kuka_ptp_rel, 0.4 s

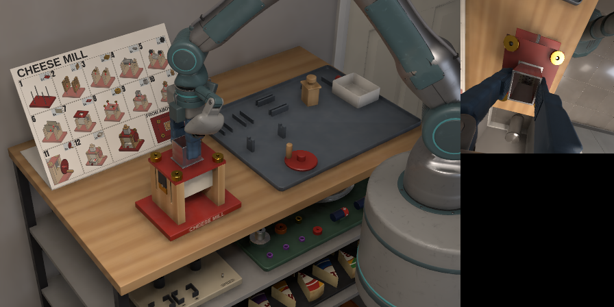R joints -44 31 104 0 45 -49, 413 375 175, 0 0 -100, -100 -5 0, 41. Torso joints 269. Base. Camera -759 1073 1165, 67 -46 -59, -56 -83 1

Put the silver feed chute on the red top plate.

PTP_REL {A1 -0.03, A2 0.01, A3 0.03, A4 -0.03, A5 -0.13, A6 0.05}
GRIP(56.0)
